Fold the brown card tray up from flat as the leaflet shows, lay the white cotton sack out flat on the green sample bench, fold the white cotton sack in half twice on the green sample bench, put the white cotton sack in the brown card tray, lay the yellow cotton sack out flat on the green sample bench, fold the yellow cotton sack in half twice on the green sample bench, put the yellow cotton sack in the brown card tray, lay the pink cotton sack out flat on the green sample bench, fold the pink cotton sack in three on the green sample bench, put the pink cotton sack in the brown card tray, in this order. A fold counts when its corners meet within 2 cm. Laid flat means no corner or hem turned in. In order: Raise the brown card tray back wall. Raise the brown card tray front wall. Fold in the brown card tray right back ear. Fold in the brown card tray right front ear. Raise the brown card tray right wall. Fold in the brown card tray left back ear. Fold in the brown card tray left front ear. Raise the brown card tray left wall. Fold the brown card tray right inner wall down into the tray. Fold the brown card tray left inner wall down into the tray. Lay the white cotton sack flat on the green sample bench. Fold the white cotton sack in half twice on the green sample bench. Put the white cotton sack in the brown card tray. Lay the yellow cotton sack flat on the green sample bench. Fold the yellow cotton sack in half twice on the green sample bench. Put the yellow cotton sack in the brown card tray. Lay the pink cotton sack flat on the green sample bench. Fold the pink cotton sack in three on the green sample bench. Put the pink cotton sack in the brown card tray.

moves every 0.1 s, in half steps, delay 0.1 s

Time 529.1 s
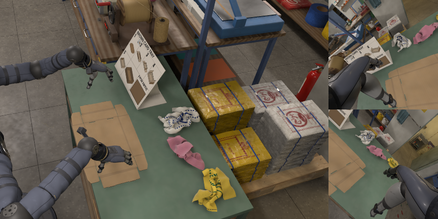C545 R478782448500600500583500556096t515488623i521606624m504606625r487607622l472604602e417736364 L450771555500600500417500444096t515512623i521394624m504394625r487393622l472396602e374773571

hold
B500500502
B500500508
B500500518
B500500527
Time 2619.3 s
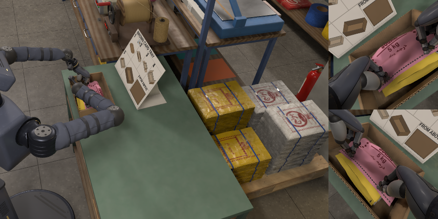C545 R426847590473596506574517565000t515549624i524547625m506547625r490543556l478542551e472780511 L413848627488597477404483478000t516451622i524454624m506454624r490457556l478458551e327777599

R500486500 L500486500
R500472500 L501472502
R503450501 L504448503e497468504
R507432501499500498500e506462499 L505430506e502456504
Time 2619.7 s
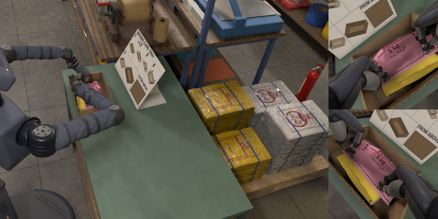C545 R426843590473596506574517565000t515549624i524547625m506547625r490543556l478542551e472779511 L413844627488596476404483478000t516451622i524454624m506454624r490457556l478458551e326776599

R520428494495502496500e509450495 L508428516506504499500
R534432487493504490500 L513434525510508497500t499506502i499496501m500496501r500500501l501500501
R544442480493506486500t500495501i499503501m500504501r500499503l501499503 L515440535514510497500r500502505l501501504
R549448477492508484500r500498506l501498505 L517446543516512496500r500502507l501502506
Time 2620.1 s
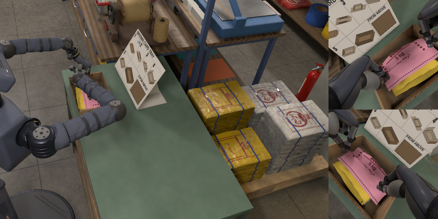C545 R431828589479598503577515563000t515549624i524547625m506547625r490543556l478542551e474769510 L415829632489598482403486481000t515453623i524451625m506452625r490457557l478458552e328768600

R544458480493506486500r500498507l500498506 L515458535514510497500t504472485i495516492m499514491r500501504l500501503
R531470486495504489500t500501499i499498499m500499499r500499506l500499505 L510470524510508497500t506464478i494522489m498518488r500499499l500500499
R514486493t501507497i498495498m500496498r500500503l500500502 L505484513505504497500t506466478i494521489r500500497
R504496498t501514494i498492496m500493496r500501500 Lt505473484i495517492m499514491r500500497l500499498
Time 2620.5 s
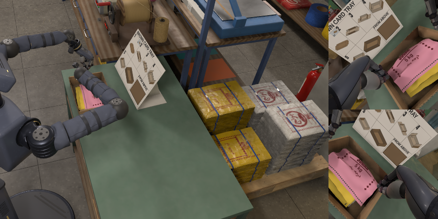C545 R440820584488599499580510559000t515545624i524551626m506550625r490540564l479539558e476763507 L418820639490599492401489487000t515450622i523450625m506452624r490458561l478460555e333765598

Rt503523489i496487494m499489493r500500497l500500498 Lt503478488i496513494m499512493r500499498l500499498
Rt503523488m499489493r500500497 Lt503479489m499511493
Rt502522489r500500497l501501498 Lt503481490i496512495m499511494
Rt501518491i497488495m498491495r500501498l501501498 Lt504479488i497514493m499511493l501500500
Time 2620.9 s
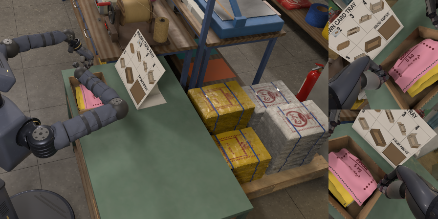C545 R440820584488599499580510559000t516548623i524551626m507549624r490541561l478539556e476763507 L418820639491599492401490486000t515450622i522450625m506452624r490458558l478459553e333765598

Rt503524487i496485493m499488493r500501498 L500500500t503481490i496513494m499510494
Rt503523488i496486494m499489494l500500498 Lt500499499i497501499m500502499r500501501l501501501
Rt502520490i495489495m498490494l500500499 Lt502481490i495511495m498511494
Rt503521488i494490495m500490494 Lt503478488i496515493m498512493l500500501
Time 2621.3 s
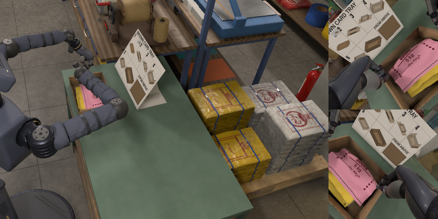C545 R440820584488599499580510559000t516555620i526546624m504544622r490542559l479540554e476763507 L418820639491599492401490486000t516451622i524449626m507452624r490458559l479459553e333765598

Rt502517490r500500499 Lt504471482i494518490m498515490r500499499l500499500
Rt501510495i495493497m500499500 Lt505473484i495517492m499514491l500499499
Rt502514492i495492496m500497498 Lt506470481i495517491m499516490r499499498
Rt501513493i495492496m500498499 Lt504473483i494515492m499515491l500500499
